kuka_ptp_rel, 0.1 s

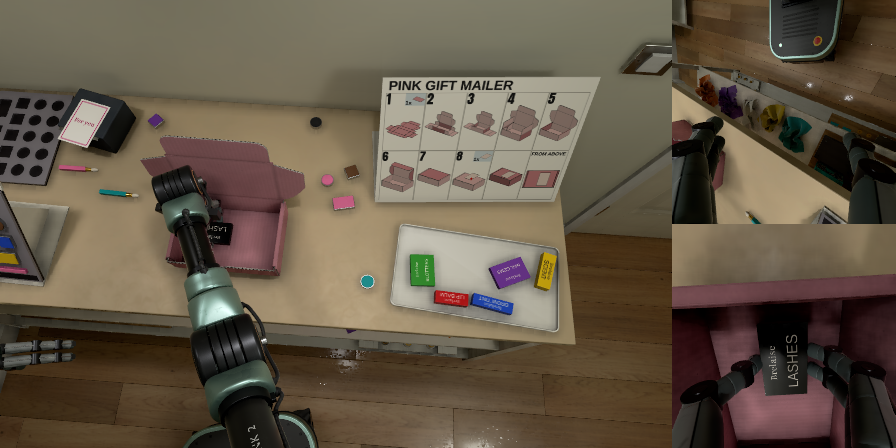R joints 51 -15 34 -9 -85 28, 640 -87 22, 1 0 -100, 96 -27 1, 45, tips 0 -31 145, 12 31 146, -12 31 146. L joints 4 29 111 59 -105 -71, 418 242 88, -1 -47 -89, 1 89 -47, 126, tips 0 75 145, 12 -74 147, -12 -74 147. Torso joints 711. Base. Camera 252 -298 1004, 34 -6 -94, -19 -98 0

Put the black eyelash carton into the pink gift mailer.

R: PTP_REL {A1 -0.09, A2 -0.13, A3 0.24, A4 -0.10, A5 -0.16, A6 0.07}
R: GRIP(30.0)
